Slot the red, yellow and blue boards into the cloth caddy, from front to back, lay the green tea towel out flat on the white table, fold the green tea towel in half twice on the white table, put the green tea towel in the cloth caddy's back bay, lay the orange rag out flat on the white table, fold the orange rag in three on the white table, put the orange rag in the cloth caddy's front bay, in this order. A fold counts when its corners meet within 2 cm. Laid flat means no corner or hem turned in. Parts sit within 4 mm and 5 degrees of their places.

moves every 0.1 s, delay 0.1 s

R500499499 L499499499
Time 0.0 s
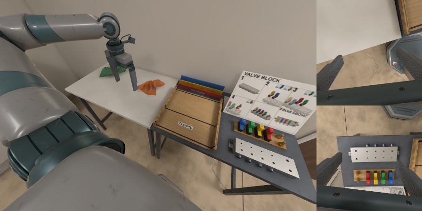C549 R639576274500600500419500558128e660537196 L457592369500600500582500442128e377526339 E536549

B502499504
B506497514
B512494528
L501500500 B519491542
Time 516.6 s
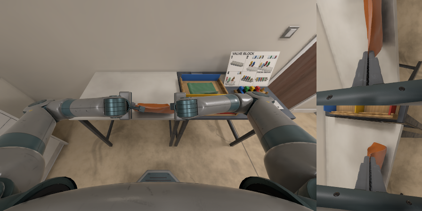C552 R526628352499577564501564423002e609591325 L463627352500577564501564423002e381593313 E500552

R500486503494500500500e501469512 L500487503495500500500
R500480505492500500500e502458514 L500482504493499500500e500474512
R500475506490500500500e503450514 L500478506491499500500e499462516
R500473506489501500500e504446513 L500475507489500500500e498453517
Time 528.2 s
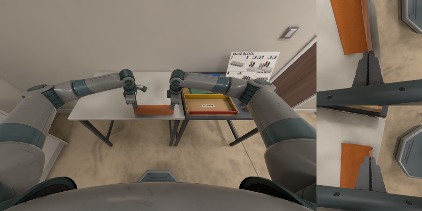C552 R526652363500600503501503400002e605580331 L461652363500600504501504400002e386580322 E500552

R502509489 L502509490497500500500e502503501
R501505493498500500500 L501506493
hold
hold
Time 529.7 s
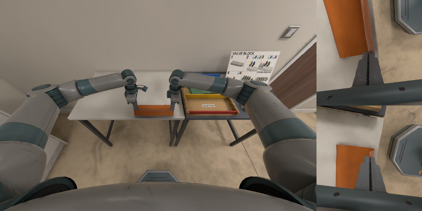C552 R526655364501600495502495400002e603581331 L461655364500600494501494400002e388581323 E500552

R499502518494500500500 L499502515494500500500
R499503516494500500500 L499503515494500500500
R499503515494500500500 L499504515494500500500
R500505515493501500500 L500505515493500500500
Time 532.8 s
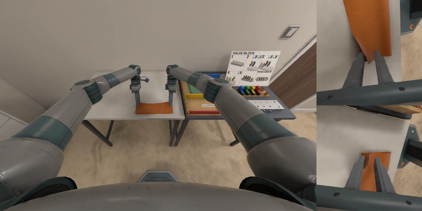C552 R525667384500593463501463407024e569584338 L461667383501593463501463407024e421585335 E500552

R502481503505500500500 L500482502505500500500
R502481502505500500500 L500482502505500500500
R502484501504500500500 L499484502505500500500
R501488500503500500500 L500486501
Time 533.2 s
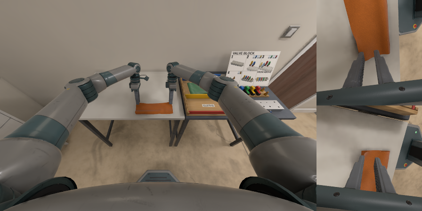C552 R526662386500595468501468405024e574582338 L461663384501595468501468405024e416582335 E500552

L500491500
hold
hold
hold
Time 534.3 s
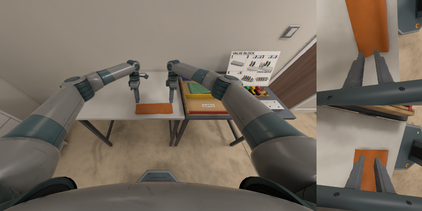C552 R526659386500595470501470405024e577580338 L461659385501595470501470405024e414580334 E500552

R499498497504500500500e506497500 L501497496504500500500
R499496495507500500500 L501496495507500500500
R499495493511500500500 L502495494511500500500
R498493491515500500500 L502493492515500500500
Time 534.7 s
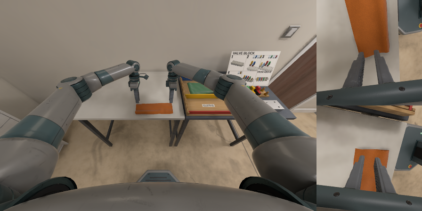C552 R526659385501597475501475403024e580579338 L461659384500597475501475403024e411580333 E500552

R497491489518500500500 L503491489518500500500
R496489488520500501500 L503489487520500500500
R496488487521500501500 L503488486521500500500
R496488487521500501500 L503488486522500500500e469496485
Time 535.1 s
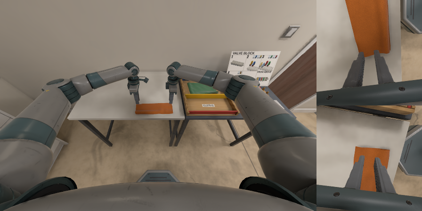C552 R525656382501600495501495400024e591578336 L461656381499600495501495400024e400579330 E500552

R496489486521500501500 L504488486522500500500
R496490485522500501500 L504490486521500500500
R497492483522500500500 L504492485521500499500
R496494482522500500500 L504495484521501499500
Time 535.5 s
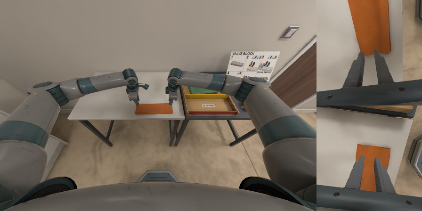C552 R524654379500598519501519402024e600578333 L462654378499598519501519402024e390579325 E500552

R496496483522500500500 L504497483522501500500
R495500482521499501500 L505500482522500500500
R496504481521499501500 L505501482522500500500
R495506479522500501500 L506504481522500500500
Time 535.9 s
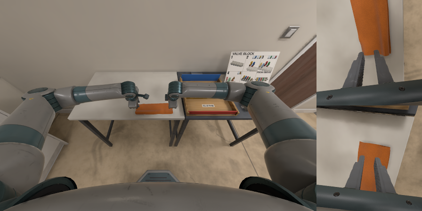C552 R523653374500591542501542409024e605581330 L464653373499591542501542409024e384583320 E500552

R495507477522500500500 L505505480522500500500
R495507477522500500500e495528491 L505507479522500500500
R496506477522500500500 L505507478522500499500
R496506478522500501500 L505507478522500500500e502532484
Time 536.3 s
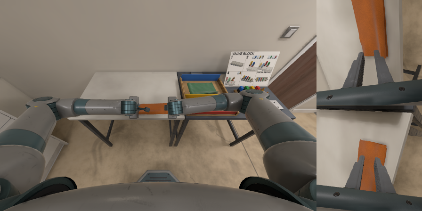C552 R521656367500578562501562422024e605590327 L465655367498578562501562422024e383591315 E500552

R496506480522500501500 L505506478522500500500
R496506482522500500500 L505506481523501500500
R496507484523500500500 L504507483523501500500
R496510486523500500500e485531488 L503510485523500500500
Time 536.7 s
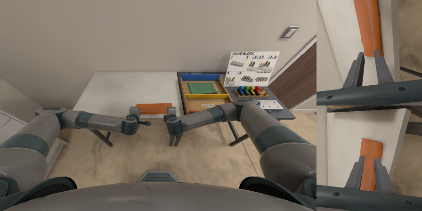C552 R520658361499561579501579439024e603599323 L466658361499561579500579439024e384601310 E500552

R497513488523500500500 L502513486523500500500
R498515491522500500500 L503516490522500500500e512531484
R499516495522500501500e489533480 L503516494522500500500
R499515497520500500500e494534475 L503514497520501500500
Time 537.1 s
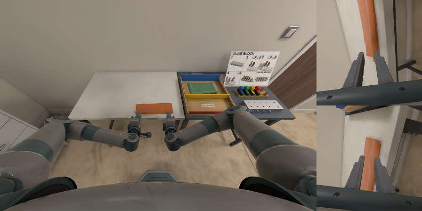C552 R519662358500540592501592460024e598609319 L467662358498540591500591460024e386612304 E500552

R499513498517499500500e498533472 L502512498517501500500
R499510497513499500500e500527476 L501509498513501500500
R500506498509499500500e501520481 L501506498509500500500
hold
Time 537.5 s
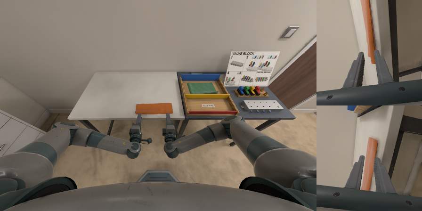C552 R519666358499523597500597477024e596620311 L467666357499523597500597477024e390619300 E500552

R500500499
R500500499501500500500
hold
R500499499
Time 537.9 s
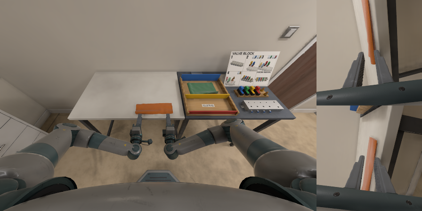C552 R519667358499520598500598480024e597622308 L468667357499520598500598480024e391620300 E500552

hold
R500499499500500500483 L500499499500500500483
R500498500498500500500 L500498500498500500500
R501497500496500500500 L500497501496500500500
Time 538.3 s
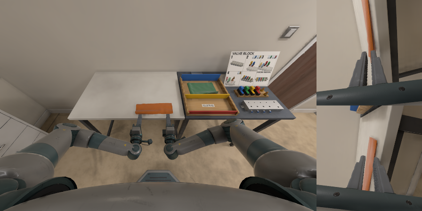C552 R519667358499520598500598480005e597623308 L468667357499520598500598480003e391620300 E500552

R502494502492500500500 L500495503492500500500
R503492504488500500500 L499493505488500500500
R504490505483500500500 L499490507483500500500
R505488506480500500500 L499488507480500500500
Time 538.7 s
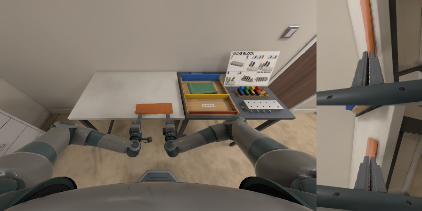C552 R519665359499529596501596471003e598620310 L467666358499529596500596471003e390618301 E500552

R504487507479500500500 L499486507479500500500e489470519
R503487507478500500500 L501487506478500500500
R503486507478500500500e511469519 L501486506478500500500
R503486507477500501500 L500486506477500500500
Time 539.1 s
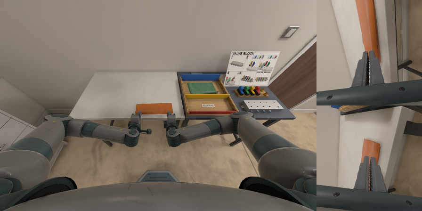C552 R521662361499551586501586449003e603613314 L467662361499551586500586449003e386610306 E500552

R504488507477500500500 L500488507477501500500
R504491507477500500500 L501491507477501499500
R504495507477500500500 L501494507477500499500
R504498507477500500500 L501496508477500499500
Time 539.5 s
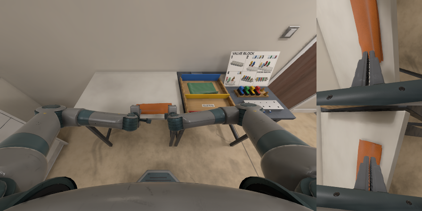C552 R522659364500570571501571430003e606604319 L467659363499570571500571430003e384600312 E500552

R504501507477500501500 L500498508477500500500
R503503507477500501500 L499500509477500500500e504472517
R503505507477500501500 L499502509477500500500
R502507508477500500500 L499502509477500500500
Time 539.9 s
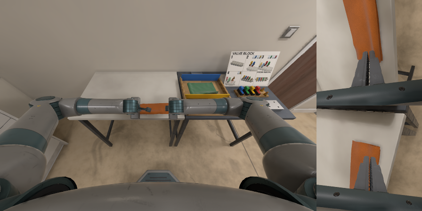C552 R523660367500586551501551414003e607596322 L467659366499586551500551414003e384591316 E500552

R501507508477500500500 L499502509477500499500
R501507508478500500500 L499502508477500499500
R501506506478500501500 L498502507477500499500
R501506505478500501500 L499502506478500500500
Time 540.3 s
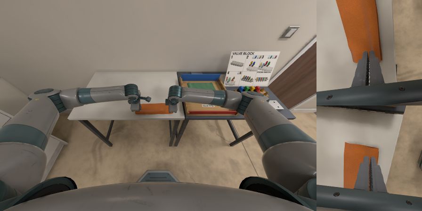C552 R524663369500596528501528404003e605592326 L466660369499596528501528404003e387585321 E500552

R502509505480500501500 L499501508480500500500
R502511505482500501500e483496510 L500501509483500500500
R502512504487500500500 L500501507487500500500
R501510502491500500500 L501501504491500499500
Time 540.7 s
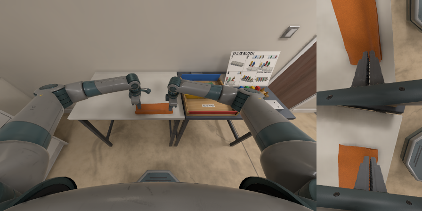C552 R524666371500600506501506400003e601590328 L466661372500600507501507400003e392582325 E500552

R500507500495500500500
L500500500497499500500
L500499499
hold
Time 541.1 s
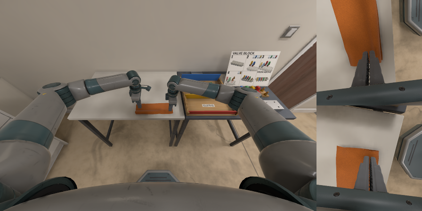C552 R524668372500600500501500400003e598590330 L466661373500600500501500400003e395582327 E500552

L500499499500500500500
R501499499
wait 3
R501499500
hold
hold
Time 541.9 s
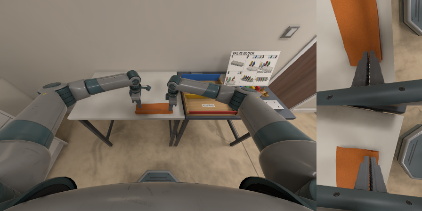C552 R524668372500600500501500400003e598590330 L466661373500600500501500400003e395582327 E500552

R500499499
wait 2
R500501498
R500503498
R500505498
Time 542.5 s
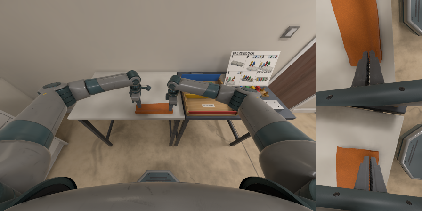C552 R524668372500600500501500400003e598590330 L466661373500600500501500400003e395582327 E500552

R500507498
R500507498
R500506498500500499500
hold
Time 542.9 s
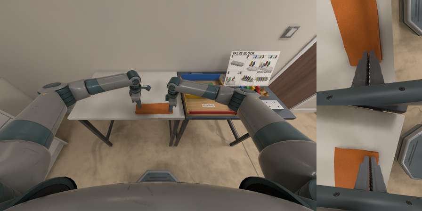C552 R524671371500600500501500400003e598591329 L466661373500600500501500400003e395582327 E500552

hold
R501500499
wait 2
R500499498
R499499496
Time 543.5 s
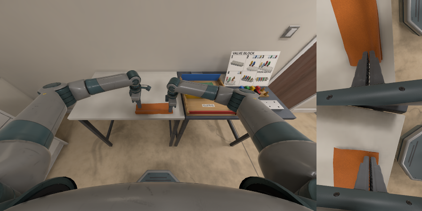C552 R524671371501600500501500400003e597591329 L466661373500600500501500400003e395582327 E500552

R499499495
R500499494
R500499494
R500499494
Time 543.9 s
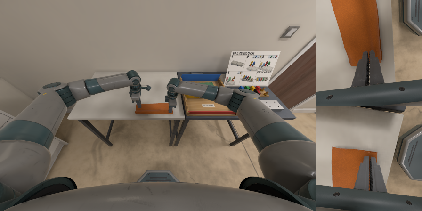C552 R524671370501600500501500400003e598592329 L466661373500600500501500400003e395582327 E500552

R500499495
hold
hold
hold
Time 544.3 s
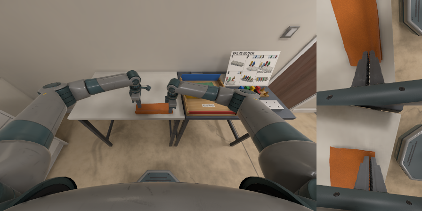C552 R524671369501600500501500400003e598592329 L466661373500600500501500400003e395582327 E500552

hold
R500500499
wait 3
R500499498
R500499497
R500499496
R501499496
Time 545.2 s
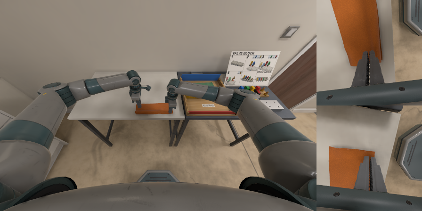C552 R524672369500600500501500400003e598592329 L466661373500600500501500400003e395582327 E500552

hold
R500499497
hold
hold
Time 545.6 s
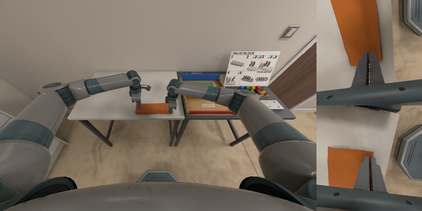C552 R524672368501600500501500400003e599592328 L466661373500600500501500400003e395582327 E500552

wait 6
R500500500
R500500501
R500500501
R500500501
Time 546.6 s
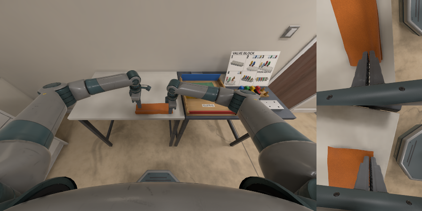C552 R524672368501600500501500400003e598592328 L466661373500600500501500400003e395582327 E500552

hold
hold
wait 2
R500499497
R501499496
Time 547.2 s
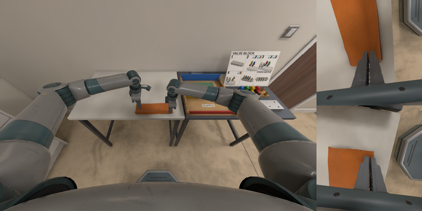C552 R524672368500600500501500400003e598592329 L466661373500600500501500400003e395582327 E500552

R501499495
R501499495
hold
R500499498
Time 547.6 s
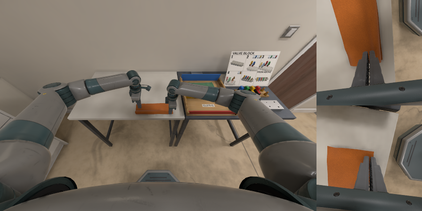C552 R524672367500600500501500400003e599592328 L466661373500600500501500400003e395582327 E500552

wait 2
R500497499
R500494499
R500488499500500501500
R500485500
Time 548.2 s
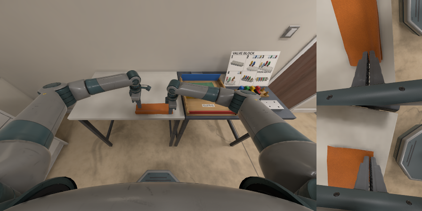C552 R524672367501600500501500400003e599592328 L466661373500600500501500400003e395582327 E500552

R500485500
R500488499
R500492499
hold
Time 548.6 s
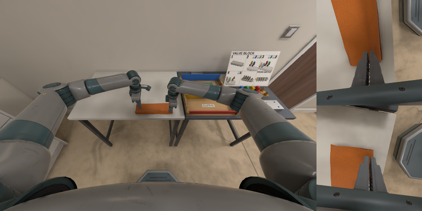C552 R524667367500600500501500400003e600590329 L466661373500600500501500400003e395582327 E500552

hold
hold
hold
R501498503499500500520
R501498507
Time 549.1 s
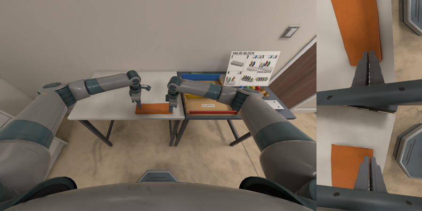C552 R524667367500600500501500400003e600590329 L466661373500600500501500400003e395582327 E500552

R501498514497500500500
R500499519496500500500
R500499524495500500500
R500498526495500500500
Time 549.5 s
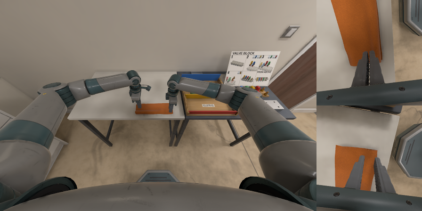C552 R524666371500600497501497400023e598589330 L466661373500600500501500400003e395582327 E500552

R500498527495500500500
R501498527495500500500
R501500527495500500500
R501503525495500500500
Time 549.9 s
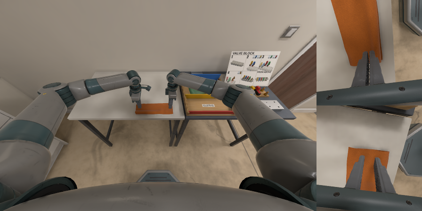C552 R524666380500600491501491400023e591588333 L466661373500600500501500400003e395582327 E500552

R501506519496500500500
R501507513497500500500
R501505507498500500500
hold
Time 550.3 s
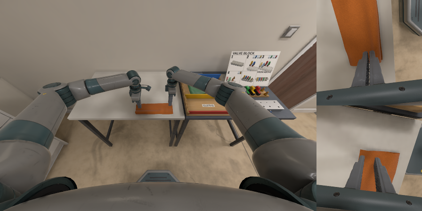C552 R525668387500599485501485401023e583587335 L466661373500600500501500400003e395582327 E500552

hold
hold
R501499499
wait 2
R501501499
R500503499
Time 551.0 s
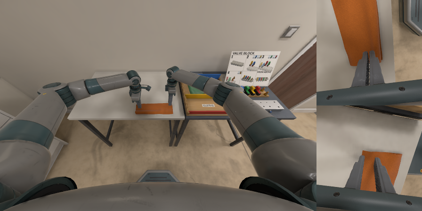C552 R525669388500599484501484401023e581587335 L466661373500600500501500400003e395582327 E500552

R500506499
R500507500
R501506500501500499500
R501505499
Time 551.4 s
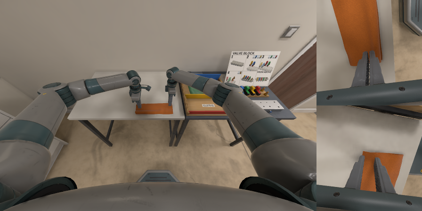C552 R525670388500599484501484401023e580588335 L466661373500600500501500400003e395582327 E500552

hold
hold
hold
R501500498
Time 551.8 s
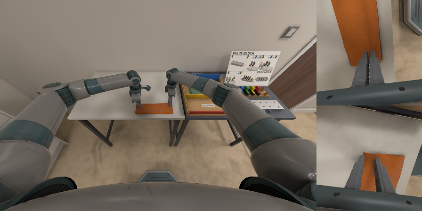C552 R525672388501599485501485401023e580589335 L466661373500600500501500400003e395582327 E500552

R501500496
R501500495
R501500493
R501500493
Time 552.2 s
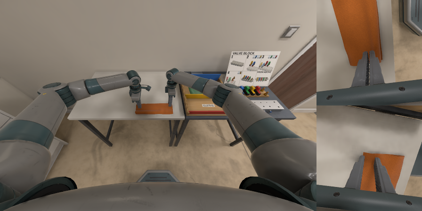C552 R525672387501599485501485401023e581589335 L466661373500600500501500400003e395582327 E500552

R501500493e501499500
R501500493
R501500494
R501500495
